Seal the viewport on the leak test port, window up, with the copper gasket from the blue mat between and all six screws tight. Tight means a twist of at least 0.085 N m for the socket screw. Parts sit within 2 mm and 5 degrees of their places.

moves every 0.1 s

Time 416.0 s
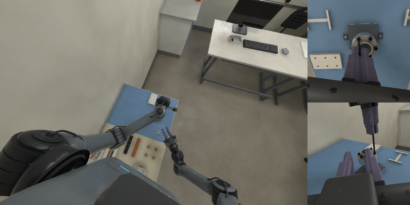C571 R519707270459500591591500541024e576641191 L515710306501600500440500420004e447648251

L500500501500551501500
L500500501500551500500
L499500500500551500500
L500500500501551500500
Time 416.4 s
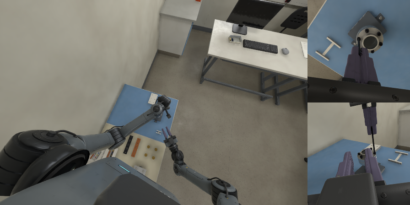C571 R519707270459500591591500541024e576641191 L515710306500600500401500486004e444649250

L500500501501552500500
L500500501500551500500
L500500501500551500500
L500500500500551500500
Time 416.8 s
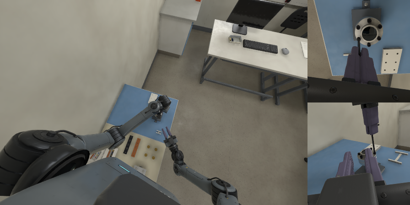C571 R519707270459500591591500541024e576641191 L515710306500600500421500561004e444649251

L500500500501551500500
L500500500501551500500
L500500501500551500500
L500500501500551500500e506497511
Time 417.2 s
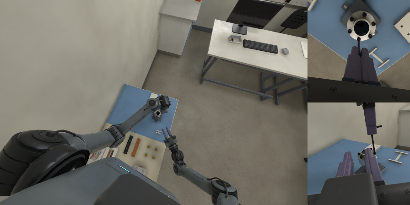C571 R519707270459500591591500541024e576641191 L515710306500600500487500599004e445648253

L500500501500551500500
L500500501500551500500
L500500500500551501500
L500500500500551501500
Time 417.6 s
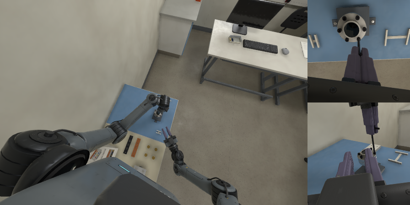C571 R519707270459500591591500541024e576641191 L515710306500600500561500579004e447647259

L500500500500551500500
L500500500500551500500e501496514
L500500500500551500500e500498506
L500500500500551500500e499500500
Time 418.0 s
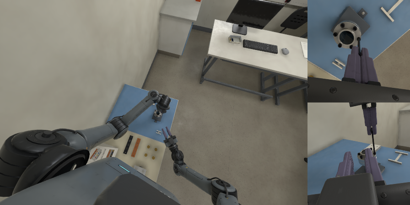C571 R519708270459500591591500541024e576641191 L515710306500600500599500512004e448645264

L500500500500551500500e499501498
L500500500500551500500e500500501
L500500500500551500500e500500502
L500500500500547500500e501499504
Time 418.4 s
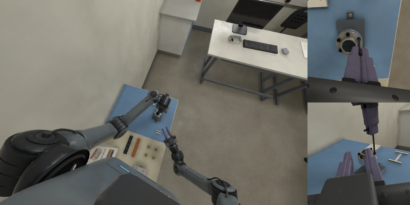C571 R519708270459500591591500541024e576641191 L515710306500600500585500447004e448645264

L499497500
L499493501500497500500
L500494500500471501500
L500497500500453501500
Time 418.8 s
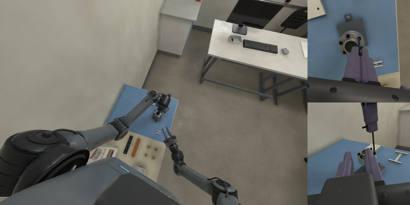C571 R519707270459500591591500541024e576641191 L515708306500600500578500437004e450645261

L500499499500446500500
L500499500501446500500
L500498500501446500500
L500498500501446500500
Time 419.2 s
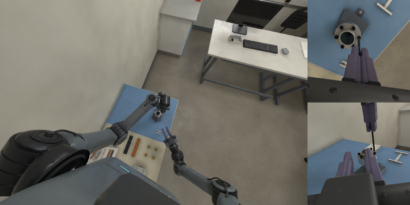C571 R519707270459500591591500541024e576641191 L515708306500600500600500505004e448647255

L499499500500446500500
L499499500500446500500
L500498500501446500500
L499498499501449500500
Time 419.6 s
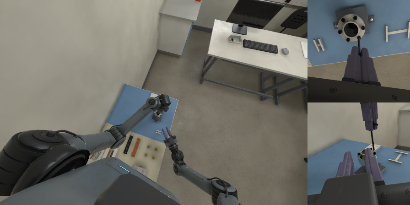C571 R519707270459500591591500541024e576641191 L515707306500600500555500583004e445648251

L494495495500462500500
L489492489500475500500
L487491487500481500500
L485491487500482500500
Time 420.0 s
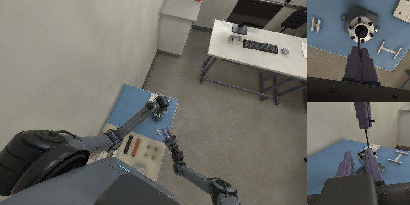C571 R519707270459500591591500541024e576641191 L511704302500600500512500599004e440650246

L486492488500482500500
L487495488500480500500
L492497493500468500500
L497499498499455501500
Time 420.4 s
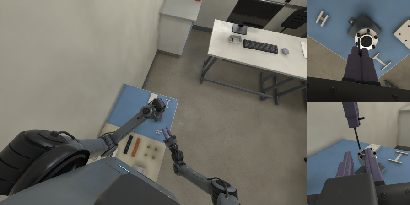C571 R519707270459500591591500541024e576641191 L506701297500600500475500597004e434650242

L501500500499449500500
L501500500500447500500
L499500500501447500500
L500500500500447500500
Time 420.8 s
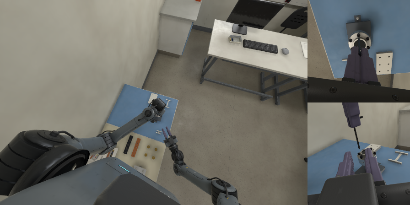C571 R519707270459500591591500541024e576641191 L506701297500600500413500549004e432650245

L501500500500447500500
L500500500500447500500
L500500500500448500500
L500500500500448500500
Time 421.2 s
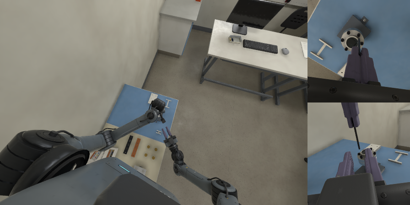C571 R519707270459500591591500541024e576641191 L506701297500600500404500471004e432650248

L500500500500447500500
L500500500500447500500
L500500500500447500500e506497517
L500500501500447500500
